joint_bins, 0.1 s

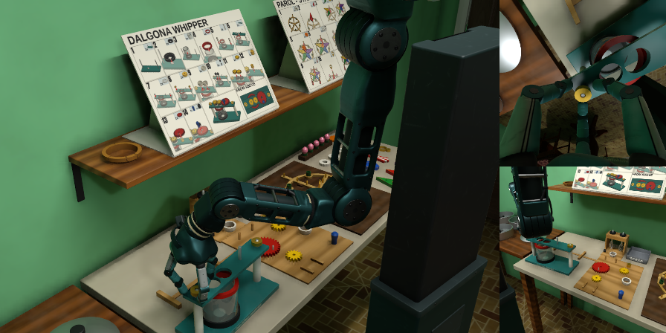R joints -67 -2 111 -16 -71 -156, 239 308 942, 0 0 -100, -72 -69 0, 37, tips 0 -27 153, 23 13 153, -23 13 153. Torso joints 832. Base. Camera -525 797 1698, 68 -57 -45, -64 -77 0

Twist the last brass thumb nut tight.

128 128 128 129 129 127 65 128 128 128 128 128 128 128 128 128 128 128 128 128
